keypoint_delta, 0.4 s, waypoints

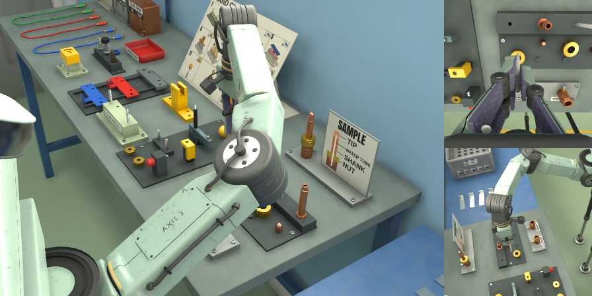R 38 604 952, 1 100 1, 54 0 -84, 5. Base. Camera 1633, 1 57 82, 100 -1 0

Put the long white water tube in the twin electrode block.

R426487412500501494495501501 B500500500
